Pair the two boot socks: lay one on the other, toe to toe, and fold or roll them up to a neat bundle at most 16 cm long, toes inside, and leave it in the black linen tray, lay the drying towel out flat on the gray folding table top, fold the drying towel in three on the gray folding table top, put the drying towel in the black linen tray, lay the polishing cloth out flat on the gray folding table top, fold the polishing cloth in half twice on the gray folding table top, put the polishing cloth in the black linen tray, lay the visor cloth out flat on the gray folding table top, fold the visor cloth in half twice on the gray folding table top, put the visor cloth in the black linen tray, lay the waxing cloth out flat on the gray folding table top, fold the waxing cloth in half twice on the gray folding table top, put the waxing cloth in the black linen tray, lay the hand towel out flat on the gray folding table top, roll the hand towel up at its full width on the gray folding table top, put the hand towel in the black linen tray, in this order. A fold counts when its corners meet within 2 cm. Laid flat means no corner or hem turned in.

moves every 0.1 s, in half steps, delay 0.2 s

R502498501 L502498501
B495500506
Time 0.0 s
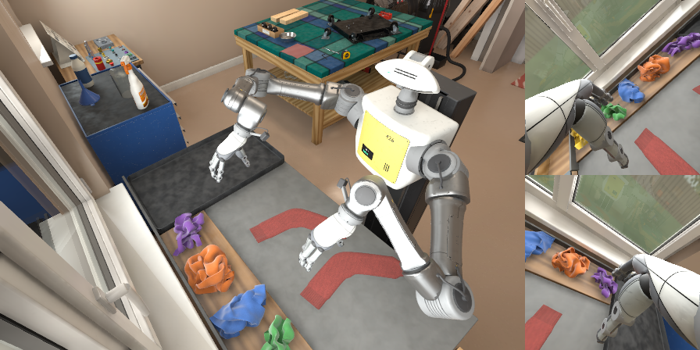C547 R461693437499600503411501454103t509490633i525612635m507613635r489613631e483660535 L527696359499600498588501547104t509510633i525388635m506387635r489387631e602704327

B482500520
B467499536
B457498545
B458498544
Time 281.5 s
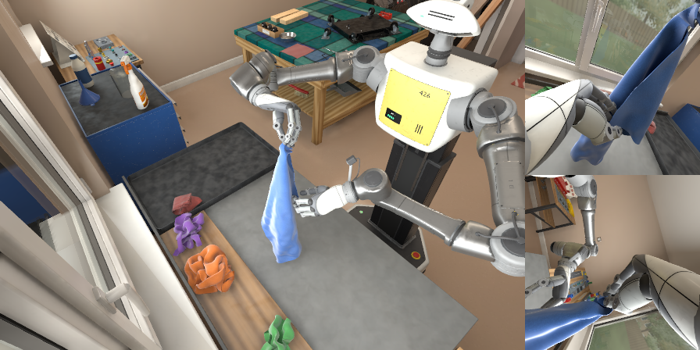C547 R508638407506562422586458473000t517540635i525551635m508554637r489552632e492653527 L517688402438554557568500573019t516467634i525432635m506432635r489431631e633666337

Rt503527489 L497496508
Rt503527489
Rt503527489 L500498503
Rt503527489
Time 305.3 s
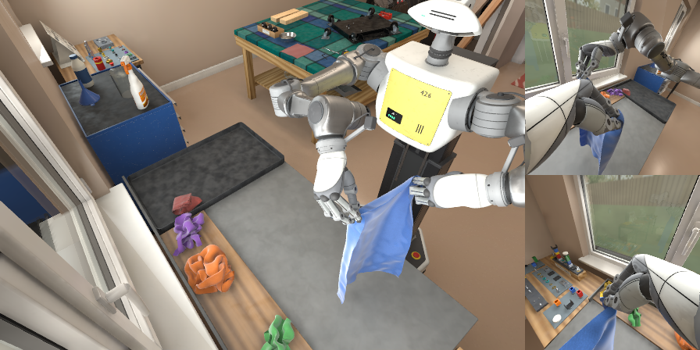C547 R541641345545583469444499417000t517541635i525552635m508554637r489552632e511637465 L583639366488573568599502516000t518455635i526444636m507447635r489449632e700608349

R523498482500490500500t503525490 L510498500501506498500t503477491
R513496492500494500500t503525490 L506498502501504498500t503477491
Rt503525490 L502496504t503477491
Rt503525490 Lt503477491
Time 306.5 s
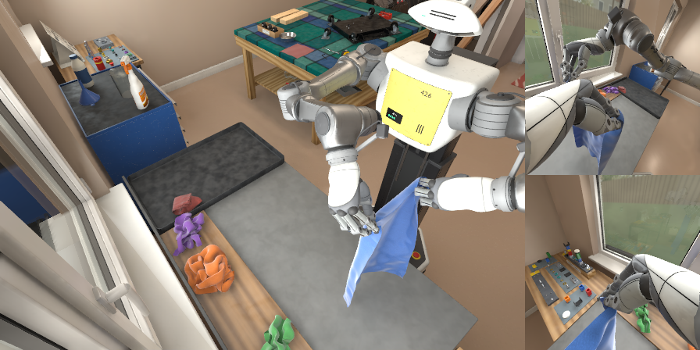C547 R548641339548584474451501413000t517541635i525552635m508554637r489552632e517635457 L585639365492572569599501510000t518455635i526444636m507447635r489449632e700608348

Rt503525490 Lt503477490
Rt503525490 Lt503477491
R501496506t503525490 L498498506t503477491
Rt503525490 Lt503477491
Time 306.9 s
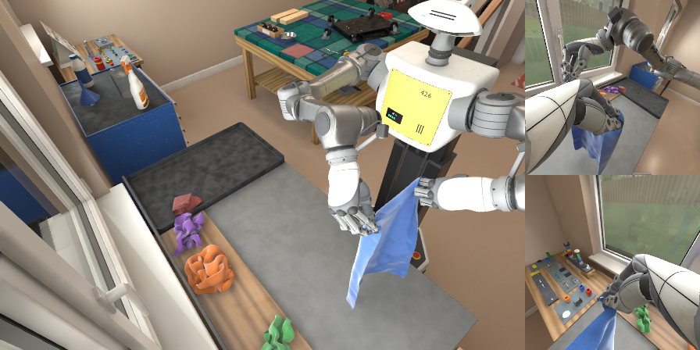C547 R547641339548584474451501413000t517541635i525552635m508554637r489552632e517635457 L585639365492572569599501510000t518455635i526444636m507447635r489449632e700608348

Rt503525490 Lt503477490
Rt503525490 Lt503477490
Rt503525490 L502498504t503477491
Rt503525490 Lt503477491
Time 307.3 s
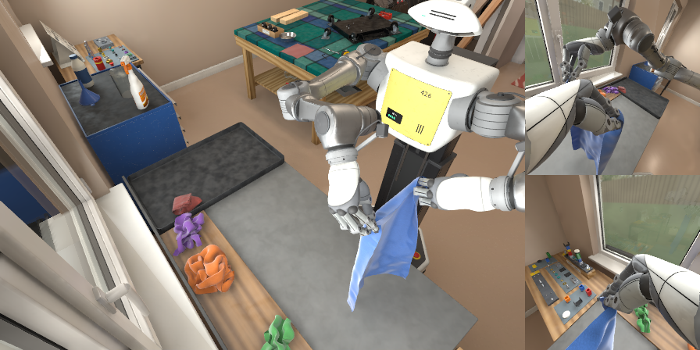C547 R547641339548584474451501413000t517541635i525552635m508554637r489552632e517635457 L585639365492572569599501510000t518455635i526444636m507447635r489449632e700608348

Rt503525490 Lt503477491
Rt503525490 Lt503477490
Rt503525490 Lt503477490
Rt503525490 Lt503477491
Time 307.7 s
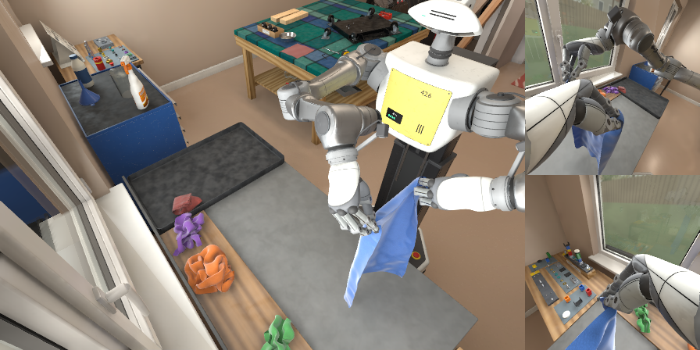C547 R547641339548584474451501413000t517541635i525552635m508554637r489552632e517635457 L585639365492572569599501510000t518455635i526444636m507447635r489449632e700608348

Rt503525490 Lt503477491
Rt503525490 Lt503477491
Rt503525490 Lt503477490
Rt503525490 Lt503477490
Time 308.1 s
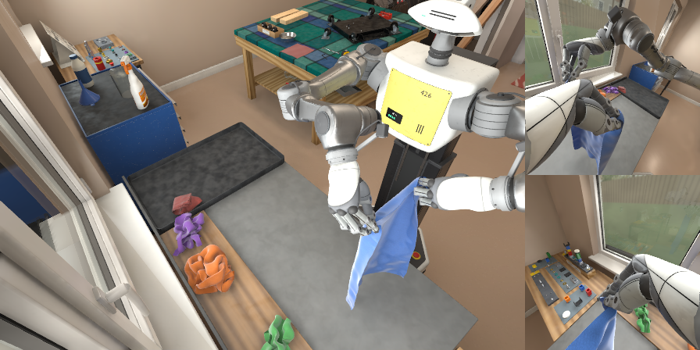C547 R547641339548584474451501413000t517541635i525552635m508554637r489552632e517635457 L585639365492572569599501510000t518455635i526444636m507447635r489449632e700608348

Rt503525490 Lt503477491
Rt503525490 Lt503477491
Rt503525490 Lt503477491
Rt503525490 Lt503477490
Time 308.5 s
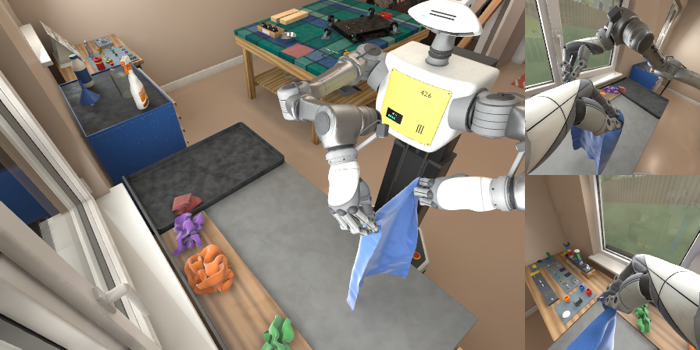C547 R547641339548584474451501413000t517541635i525552635m508554637r489552632e517635457 L585639365492572569599501510000t518455635i526444636m507447635r489449632e700608348

Rt503525490 Lt503477490e495510494
Rt503525490 Lt503477491
Rt503525490 Lt503477491e496516492
Rt503525490 Lt503477491
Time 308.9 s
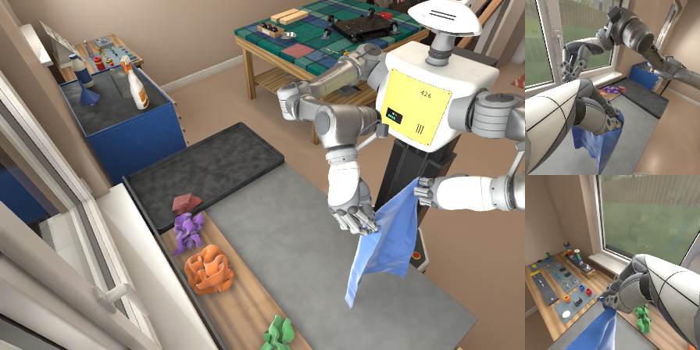C547 R547641339548584474451501413000t517541635i525552635m508554637r489552632e517635457 L585639365492572569599501510000t518455635i526444636m507447635r489449632e700609348

Rt503525490 Lt503477490e494518491
Rt503525490 Lt503477490
Rt503525490 Lt503477491e494522491
Rt503525490e501496498 Lt503477491e495524489
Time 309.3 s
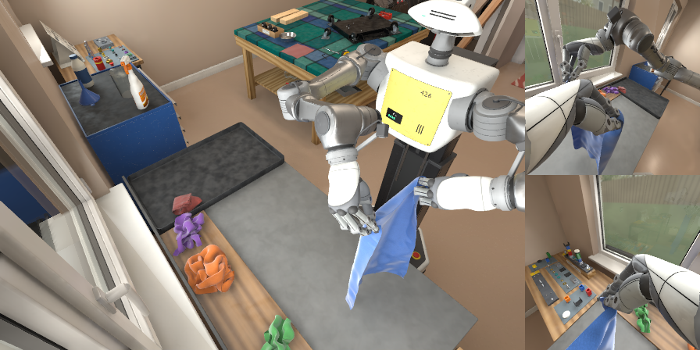C547 R547641339548584474451501413000t517541635i525552635m508554637r489552632e517635457 L585639365492572569599501510000t518455635i526444636m507447635r489449632e700611347

Rt503525490 Lt503477491e494526488
Rt503525490 Lt503477490e494526488
Rt503525490 Lt503477490e492532487
Rt503525490 Lt503477491e492536487
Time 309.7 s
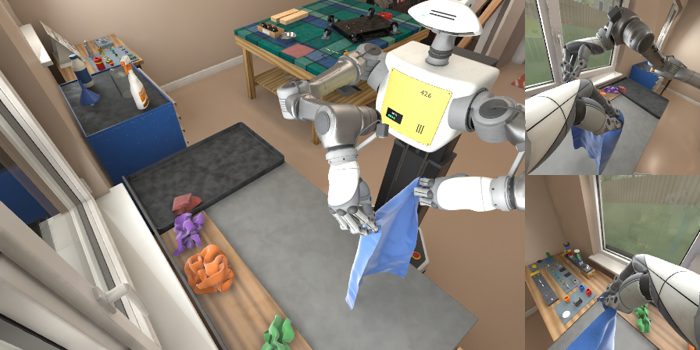C547 R547641339548584474451501413000t517541635i525552635m508554637r489552632e517634457 L585639365492572569599501510000t518455635i526444636m507447635r489449632e700615346

Rt503525490 Lt503477491e489544485
Rt503525490 Lt503477491e488552482
Rt503525490 Lt503477490e485558480
Rt503525490 Lt503477490e481568479
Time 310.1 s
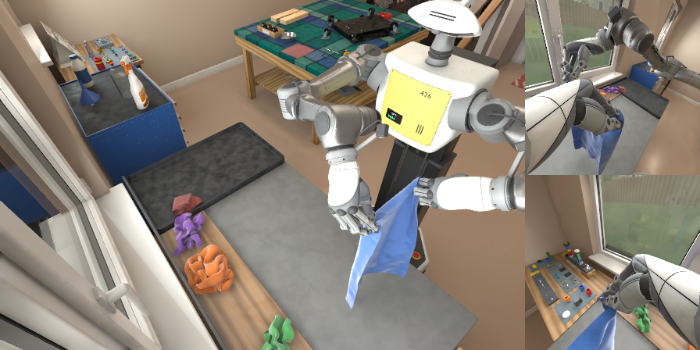C547 R547641339548584474451501413000t517541635i525552635m508554637r489552632e517635457 L585639365492572569599501510000t518455635i526444636m507447635r489449632e699621344

Rt503525490 Lt503477491e472580478
Rt503525490 Lt503477491e465590477
R497504508t503525490 L497504508t503477491e467580481
R494514513t503525490 L492516514t503477490e474558489
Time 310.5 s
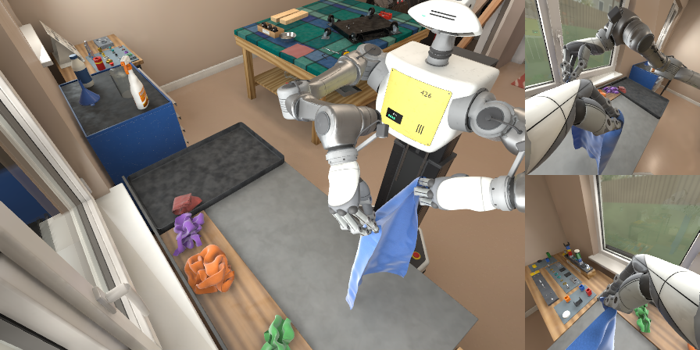C547 R547641339548584474451501413000t517541635i525552635m508554637r489552632e517634457 L585639365492572569599501511000t518455635i526444636m507447635r489449632e697634340

R488526521t503525490 L488528524t503477490
R482538529t503525490 L484538530t503477491
R479546534t503525490 L483544535t503477491
R479546534t503525490 L481544533t503477491
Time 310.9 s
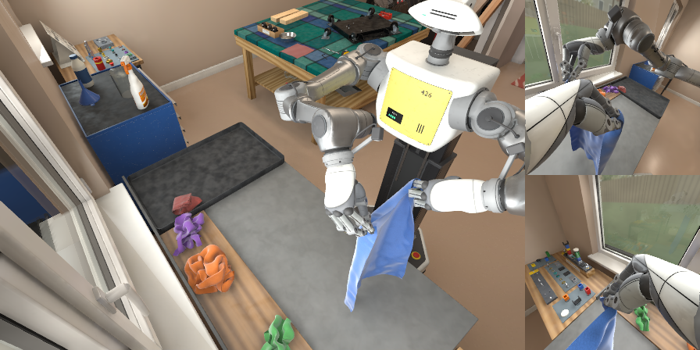C547 R546646342548584474451500413000t517541635i525552635m508554637r489552632e515637459 L583644368492572569599501510000t518455635i526444636m507447635r489449632e692646338

R480544532t503525490 L483544532t503477491
R480544532t503525490 L481544533t503477490
R479542534502498501500t503525490 L479542537t503477490
R479542537502498504500t503525490 L478540538t503477490
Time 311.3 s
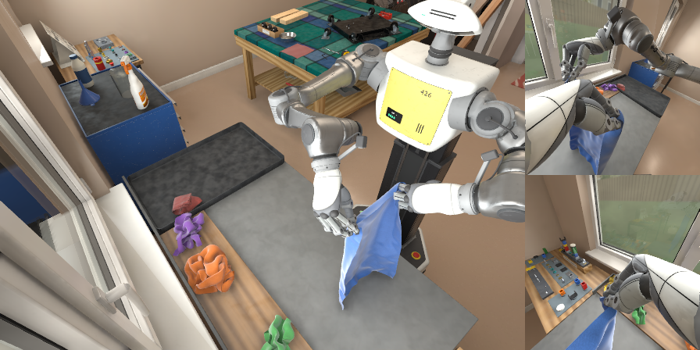C547 R541654347548584473451500413000t517541635i525552635m508554637r489552632e510645466 L579652373493572569599500510000t518455635i526444636m507446635r489449632e691651338

R478540538502500504500t503525490 L479540537t503477491
R478540538502500504500t503525490 L480542535t503477491
R481540538t503525490 L479542537t503477491
R478540538503500502500t503525490e486520534 L480540539t503477491
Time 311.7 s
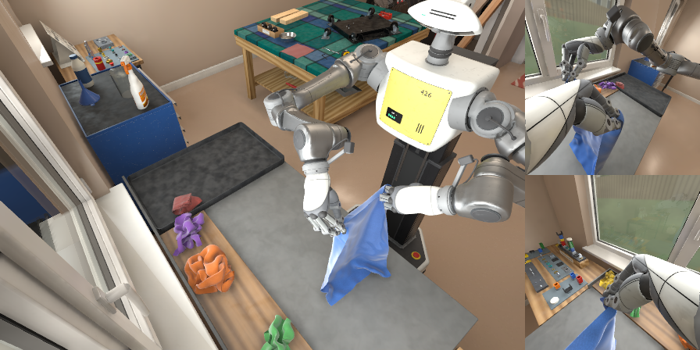C547 R536665355546585474451500413000t517541635i525552635m508554637r489552632e506652473 L574663381493572569599500510000t518455635i526444636m507447635r489449632e687656337

R478538538503500502500t503525490 L478538538t503477491
R478536538502500504500t503525490 L476538537t503477490
R478536538t503525490 L475540539t503477490
R478538538502498501500t503525490 L475540539t503477490
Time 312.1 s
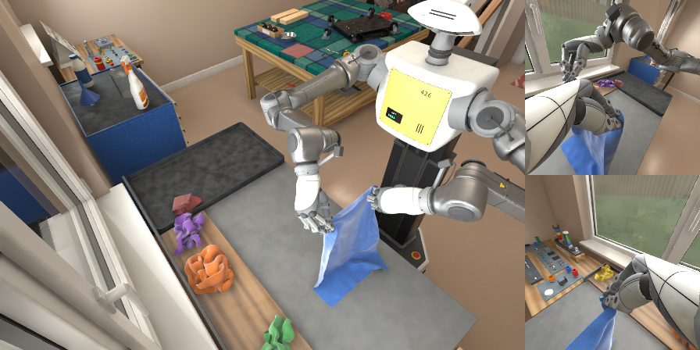C547 R531674362544586476451500413000t517541635i525552635m508554637r489552632e502657481 L569672388493572569599500510000t518455635i526444636m507446635r489449632e682662337

R476538537502498504500t503525490 L475540539t503477491
R476540537502500504500t503525490 L475540539t503477491
R477540540503500502500t503526490 L478538538t503477491
R477540540503500502500t503525490 L478538538497500500500t503477491
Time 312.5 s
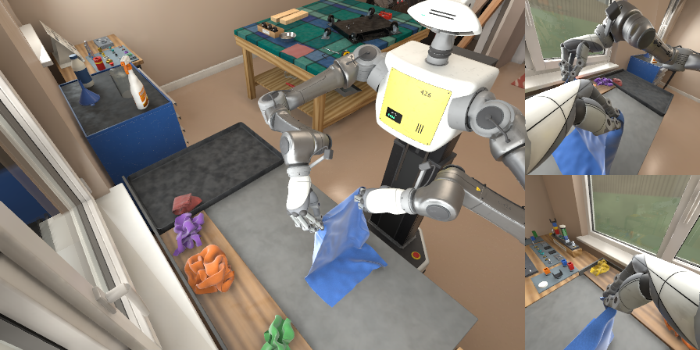C547 R525682370542588477452500412000t517541635i525552635m508554637r489552632e500662489 L563681396493572569599500510000t518455635i526444636m507447635r489449632e675671337

R475538539502500504500t503525490 L477538540496500499500t503477491
R476538537t503525490 L477536540496498499500t503477490
R476538537502500504500t503526490e495514535 L478536538494498501500t503477490
R479538537t503526490 L478538538t503477490
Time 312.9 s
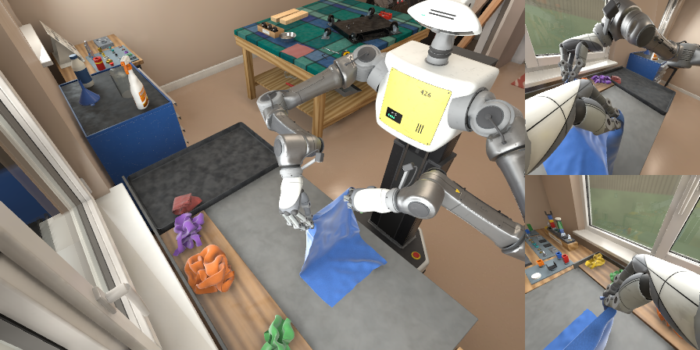C547 R520691377540589478451500413000t517541635i525552635m508554637r489552632e499666497 L558689403493573568600500510000t518455635i526444636m507446635r489449632e667680339

R479538537503500502500t503525490 L478538538497500500500t503477491
R477536535t503525490 L476538537496500499500t503477491
R475536536502500504500t503525490 L475538539494500501500t503477491
R475538536t503526490 L477538540t503477491
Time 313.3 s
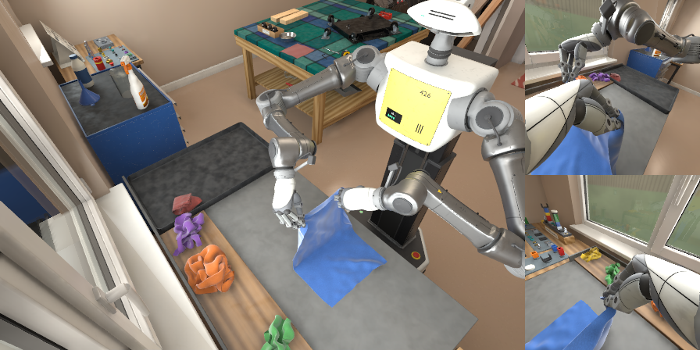C547 R515700385539590479451501413000t517541635i525552635m508554637r489552632e498670505 L553698411493574566599500510000t518455635i526444636m507447635r489449632e659689343

R475540539502500504500t503526490 L477536540496500499500t503477491
R475538539502500504500t503525490 L475536539496500499500t503477490
R476538537502500504500t503525489 L474536540494498501500t503477490
R476538537502502504500t503525489 L474536538494498501500t503477490
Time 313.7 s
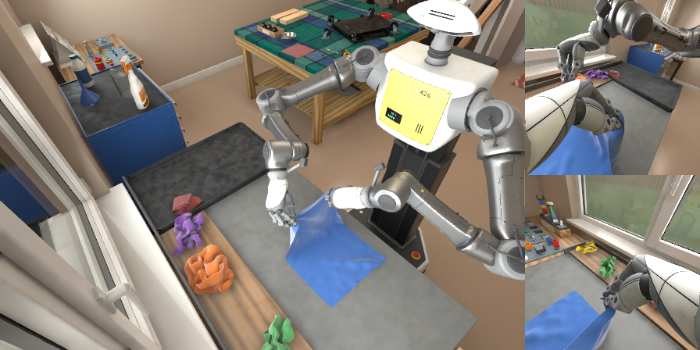C547 R509708392536591481451501413000t517541635i525552635m508554637r489552632e497673513 L547706418493576564600500510000t518455635i526444636m507446635r489449632e652698349

R478538538504502505500t503525490 L475534539493498500500t503477491
R480536539504502508500t503526490e501506530 L477536540493496500500t503477491
R478536538504504508500t503526490 L477536540493494500500t503477491
R476536537504504508500t503526490 L477536540493496500500t503477491
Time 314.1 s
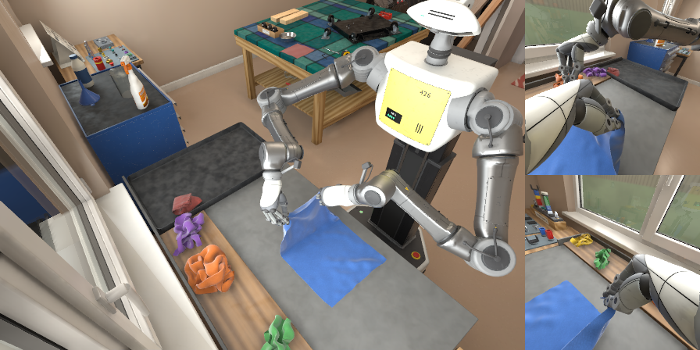C547 R503717400533593482450501413000t517541635i525551635m508554637r489552632e498676520 L541714426493579561599500511000t518455635i526444636m507447635r489449632e644705356

R477536535504504505500t503526490 L476536542491496499500t503477490
R477534535504504505500t503526490 L476536542490496500500t503477490
R478536538505504506500t503526490 L478534541492496501500t503477490
R478536538504504508500t503526489 L478534541493496500500t503477491
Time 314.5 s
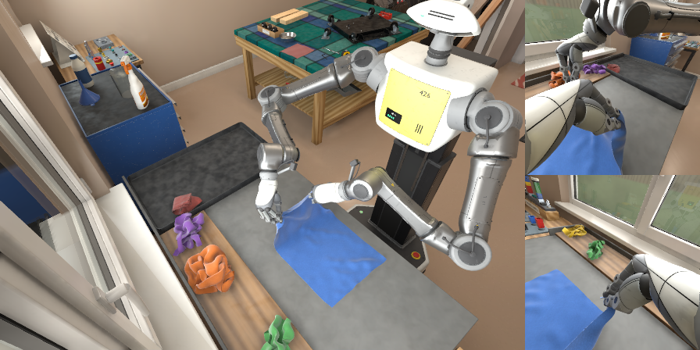C547 R498725407528595484448501415000t517541635i525552635m508554637r489552632e499678527 L536722434492582556599500514000t518455635i526444636m507447635r489449632e637712364

R480536539504504508500t503526489 L478536538493496500500t503477491
R476534537504504508500t503526489 L478538538493496500500t503477491
R480532532504502505500t503525490 L481532533493496500500t503477491
R486524524502502504500t503526490 L484524526494496501500t503477491
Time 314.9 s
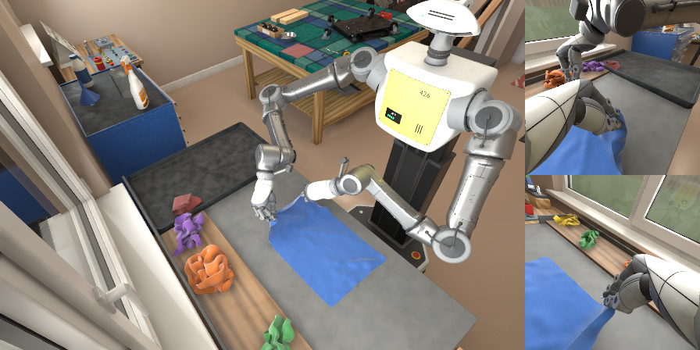C547 R492733416522596486445500416000t517541635i525552635m508554637r489552632e500681533 L530730443491585551599501517000t518455635i526444636m507447635r489449632e630718373

R492514514502502504500t503526490 L491512516t503477491
Rt503526490 Lt503477491
R503498500t503526489 Lt503477490
Rt503526489 Lt503477490
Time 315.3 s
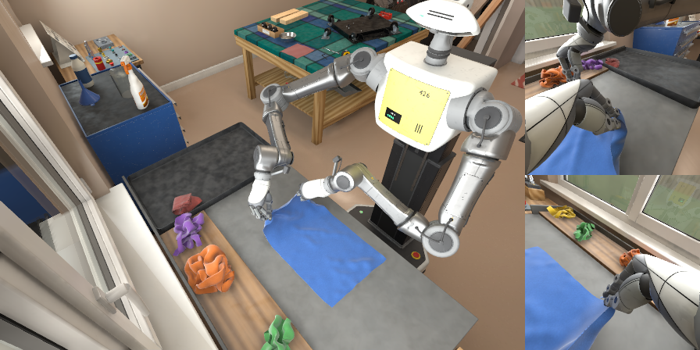C547 R489738420520597487444500417000t517541635i525552635m508554637r489552632e501682537 L527735448490587548598501519000t518455635i526444636m507447635r489449632e627721380

Rt503526489 L503498500498500499500t503477490
Rt503525490 Lt503477491
Rt503526490 Lt503477491
R504498498t503526490 Lt503477491
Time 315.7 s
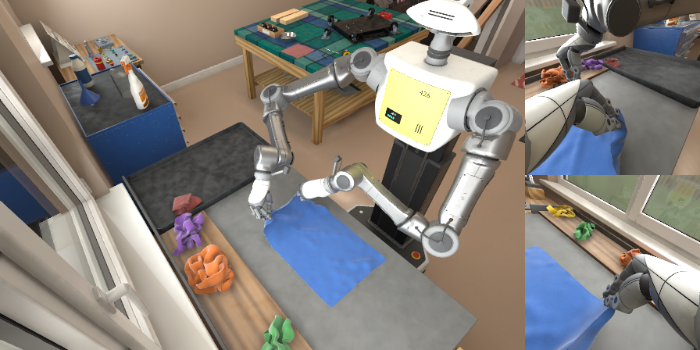C547 R489738420519597487444500417000t517541635i525552635m508554637r489552632e501682537 L527735447490587548598501519000t518455635i526444636m507447635r489449632e627721380

R505498496t503526490 Lt503477491
Rt503526489 Lt503477491
Rt503526489 Lt503477491
Rt503526489 Lt503477491
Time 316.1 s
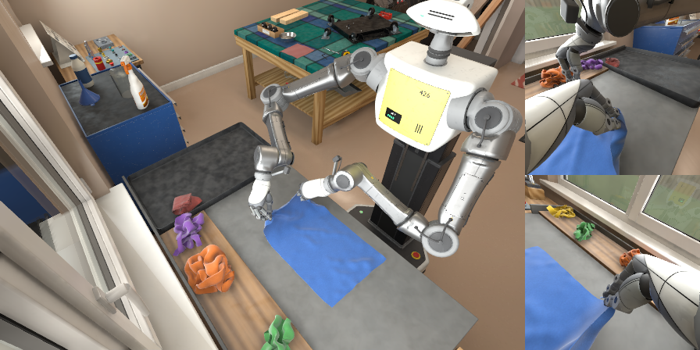C547 R489738420519597487444500417000t517541635i525552635m508554637r489552632e501683537 L527735447490587548598501519000t518455635i526444636m507447635r489449632e626721380

R502498501t503525490 L502500501t503477490
R499502504502502501500t503526490 L501504506497496500500t503477490
R495508511503506502500t503526490 L498508510496492499500t503477490
R491516516504508505500t503526489 L493514520492488497500t503477491
R488520521505510506500t503526489 L490518525490486498500t503477491
R488524524505512506500t503526489 L489520526488484496500t503477491
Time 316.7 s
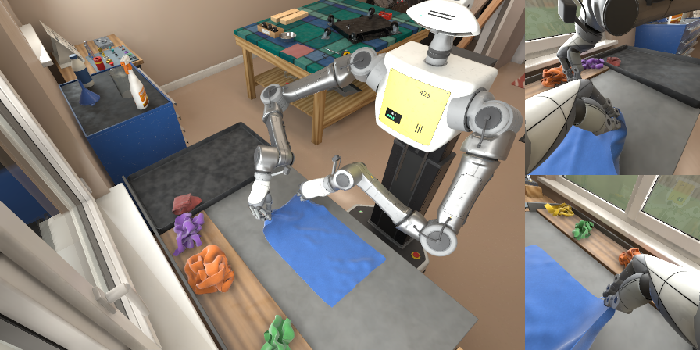C547 R488739421519597488442501418000t517541635i525552635m508554637r489552632e502683537 L526736448489588546598501522000t518455635i526444636m507447635r489449632e626722382

R487522522505512506500t503526490e507510507 L489522526488484496500t503477491
R489522522505512506500t503526490 L488522528488484496500t503477491
R488520521505512506500t503526489 L489522529488482496500t503477491
R489520519505512506500t503526489 L489522526488482496500t503477491
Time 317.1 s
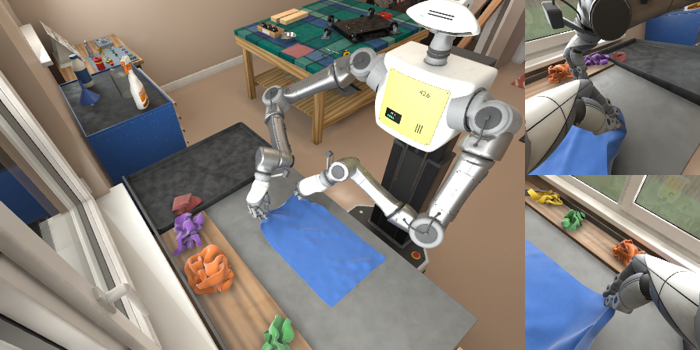C547 R485744425514599490436501423000t517541635i525552635m508554637r489552632e503686539 L523741454487592538595500532000t518455635i526444636m507447635r489449632e621725391

R489520522505512506500t503526489 L490522525490484498500t503477491
R489522522505512506500t503526489 L490520525490484498500t503477491e474498540
R488518521505512506500t503526489 L490518525490484498500t503477491
R490516518505508506500t503526489 L491514520490488498500t503477491
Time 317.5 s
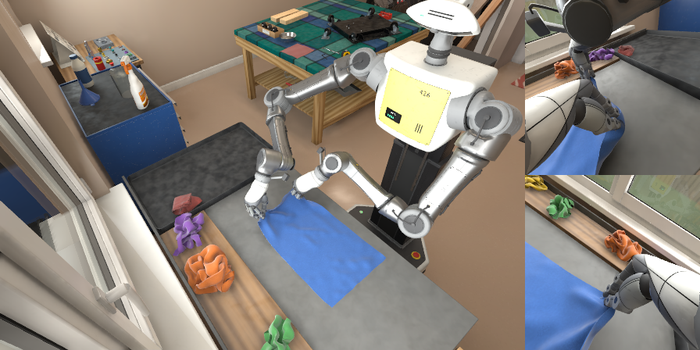C547 R481749430509599493429501429000t517541635i525552635m508554637r489552632e505689541 L520746459486595528590500544000t518455635i526444636m507447635r489449632e617726402

R495510511504506505500t503526490 L495510514492492497500t503477491
Rt503526490 L500504507t503477490
R502498501t503526489 L502500501499498502500t503477490
Rt503526489 Lt503477491
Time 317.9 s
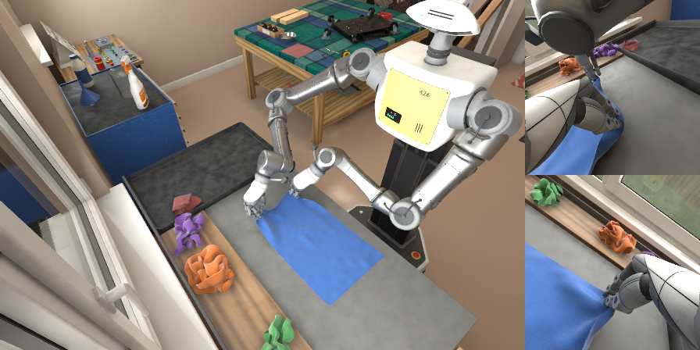C547 R478752434505600495425500434000t517541635i525552635m508554636r489552632e507691542 L518750463486597521586501552000t518455635i526444636m507447635r489449632e612726409

Rt503526489 L503498500t503477491
Rt503526489 Lt503477491
Rt503526489 Lt503477491
Rt503526489 L504498498t503477491
Rt503526489 L503500495t503477491
Rt503526490 Lt503477491
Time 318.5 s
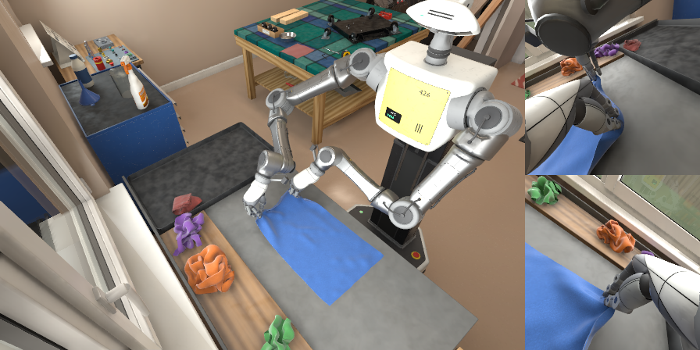C547 R478753434504600496425500434000t517541635i525552635m508554636r489552632e507691542 L518750463486597520585502552000t518455635i526444636m507447635r489449632e612726410

Rt503526490 L503498500t503477491
Rt503526489 Lt503477491
Rt503526489 Lt503477491
Rt503526489 Lt503477491
Rt503526489 Lt503477491e487490484
Rt503526489 Lt503477491e465468456
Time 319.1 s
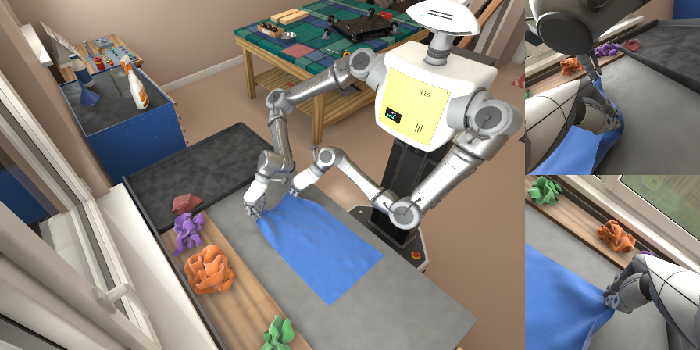C547 R478753434504600496425500434000t517541635i525552635m508554636r489552632e507691542 L518750463486597520585502552000t518455635i526444636m507447635r489449632e612726410

Rt503526489 Lt503477491e447446433
Rt503526489 Lt503477491e439432430
Rt503526490 Lt503477490e436426438
Rt503526490 Lt503477490e436418445
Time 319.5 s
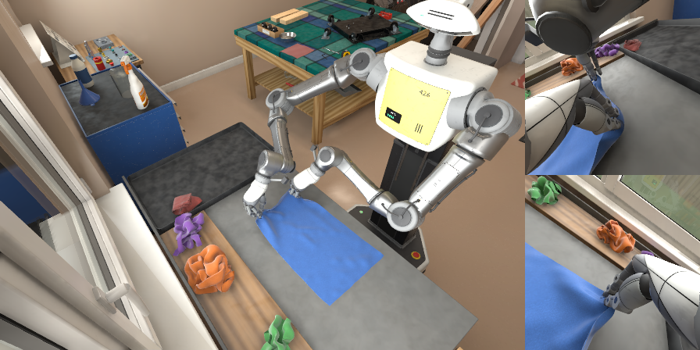C547 R478752434504600496425500434000t517541635i525552635m508554636r489552632e507691542 L518750463485597520585502553000t518455635i526444636m507447635r489449632e607720402

Rt503526489 Lt503477491e436412455
Rt503526489 Lt503477491e437408465
Rt503526489 Lt503477491e436404472
Rt503526489 Lt503477491e437402482
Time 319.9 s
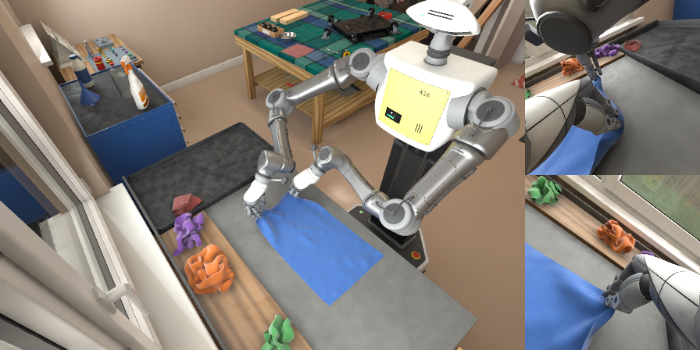C547 R478752434504600496425500434000t517541635i525552635m508554637r489552632e507691542 L518750463485597520585502553000t518455635i526444636m507447635r489449632e594704390

Rt503526489 Lt503477491e443406494
R500500503500502500500t503526489 L500500503500496497500t503477491e461440510
R500502507502504501500t503526489 L497502508498492496500t503477491
R495508514503506502500t503526490 L494506515495486494500t503477491
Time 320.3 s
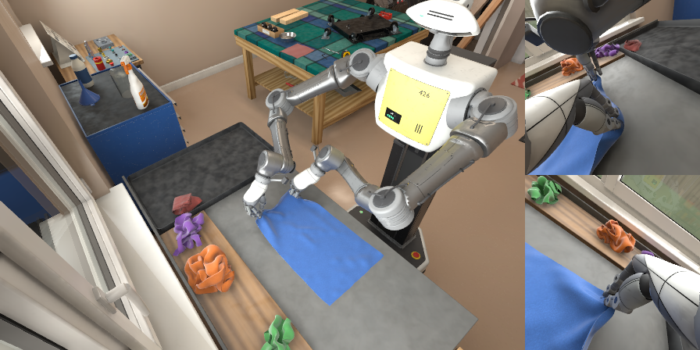C547 R478753434504600496425500434000t517541635i525552635m508554636r489552632e507692542 L518750463485597520585502553000t518455635i526444636m507447635r489449632e581685386

R493512517503506502500t503526490 L492508519493484493500t503477491
R490514518503508502500t503526489 L492510521493482493500t503477491
R490512518503508502500t503526489 L492510521493480493500t503477491
R491512516503508502500t503526489 L493510520492480494500t503477491
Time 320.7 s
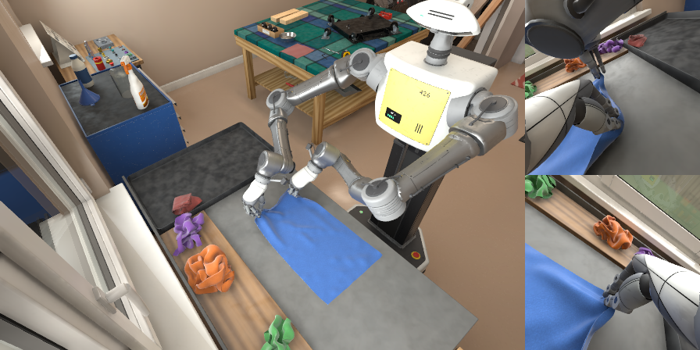C547 R477754436503600497422501437000t517541635i525552635m508554636r489552632e508692543 L516752465487598516580501560000t518455635i526444636m507447635r489449632e577683393

R490512518503508502500t503526489 L492510519493480495500t503477491
R491514516502508504500t503526489 L492510521493480495500t503477491e489506558
R491514516504508505500t503526489 L492510521492480494500t503477491
R490512518505508503500t503526489 L492510521492480494500t503477490
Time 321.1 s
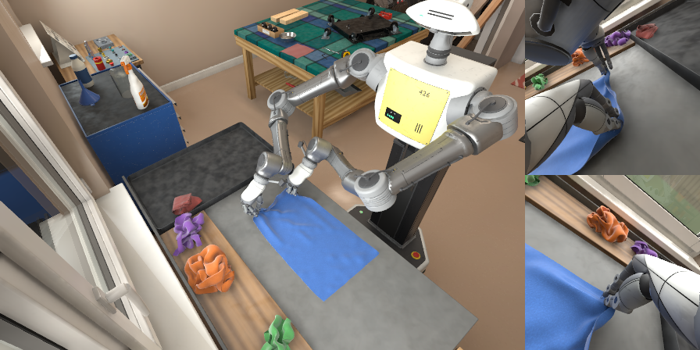C547 R474758440502600499419501442000t517541635i525552635m508554636r489552632e509694544 L514755470491599510570500571000t518455635i526444636m507447635r489449632e575686404

R490510518503508502500t503526489e498498499 L493510520492482494500t503477490
R494506513503506502500t503526489 L494508515493486495500t503477491
R497504508502504501500t503526489 L495506511497490498500t503477491
R499502504502502501500t503526489 L498502506498494499500t503477491
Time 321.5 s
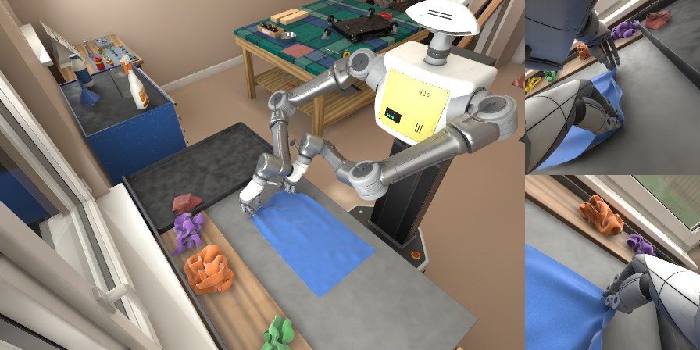C547 R471761444500600501415500447000t517541635i525552635m508553636r489552632e510695544 L512757474495600503559501580000t518455635i526444636m507447635r489449632e573688417

Rt503526489 Lt503477491
Rt503526489 Lt503477491
Rt503525489 Lt503477491
Rt503525489 Lt503477491
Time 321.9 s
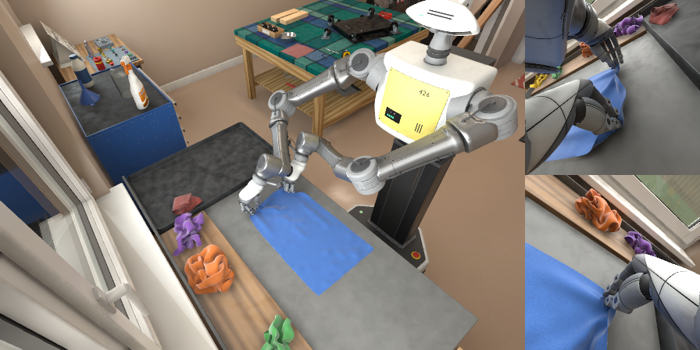C547 R470762445499600503414500448000t517541635i525552635m508553636r489552632e510695544 L511758475496600501555501583000t518455635i526444636m507447635r489449632e573688422

Rt503526490 Lt503477491
Rt503526490 Lt503477491
Rt503526490 Lt503477491
Rt503526489 Lt503477491
R500498500t502522491i497490496m498494496r500502500 L502498501t502481492i496514494m499502498r499497500
R497496500t500507496i499504500m499505499r500511501 L502496504t500496497i499498500m500492500r499492500
R496496502t498491499i501518501m499515500r500517500 L503496507t498514499i500487500m500484501r500481501
R495496504t498485500i500523502m499518500r500519500 L503496507t497520500i499482500m500480501r500478500
R495496504t497482500i500522498m499514499r500512499 L501496508t496522500i499481499m500484500
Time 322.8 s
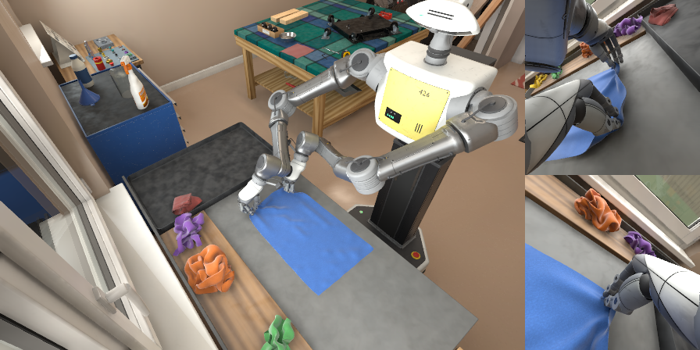C547 R470762445499600503414500448000t517541634i525553635m507556635r489558632e510695544 L511758476496600501555501583000t518455634i526441637m506444634r488444631e573688422

R495496504t498490500i499512499m500510499r500509500 L501496508t498511500i499490499m500490500r500491499
R496496502r500505500 L503496507i500497499m500496500
R496494502 L503498507
R496494502i500499500 L503498507t500499500i500501500
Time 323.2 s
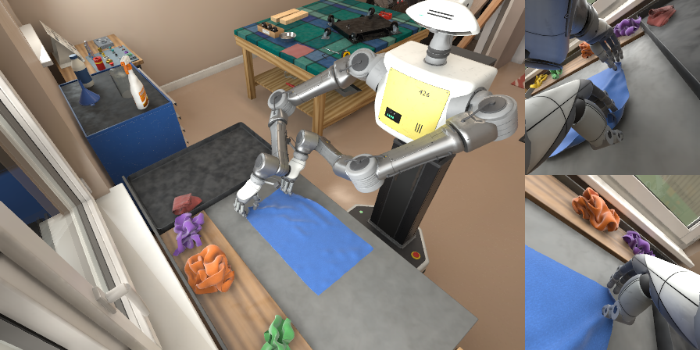C547 R468762446499600503414500448034t514525634i525577635m506574635r489574631e509694545 L511758478496600501555501583036t514476634i525423636m506424635r488424631e573688424

Rt500501500
hold
hold
hold
